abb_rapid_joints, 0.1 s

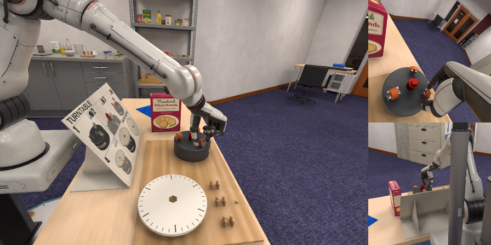R joints 7 28 95 32 40 -80, 725 23 841, 0 0 -100, 85 53 0, 22, tips 21 36 177, 21 98 178, 9 61 105, -14 57 94, -31 56 84. Torso joints 405. Base. Camera 561 -543 1208, 13 89 -45, 99 -12 5
MoveAbsJ [6.8,27.8,94.8,31.8,40.0,-79.7], vmax, fine, tool0;
g_MoveTo 21.7;
Set_thumb [21.3,36.5,176.7];
Set_index [21.4,97.5,177.9];
Set_middle [9.1,61.5,104.7];
Set_ring [-13.9,56.9,94.1];
Set_little [-30.8,56.1,84.1];
Set_torso [405.4];
Set_base [0.0,0.0,0.0];

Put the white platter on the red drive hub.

MoveAbsJ [6.7,26.9,94.6,30.6,40.8,-78.7], vmax, fine, tool0;
g_MoveTo 21.5;
Set_thumb [21.2,36.1,176.7];
Set_index [21.1,97.0,178.2];
Set_middle [9.0,61.8,105.6];
Set_ring [-14.0,56.9,94.3];
Set_little [-29.8,55.0,84.9];
Set_base [0.1,-0.2,0.0];
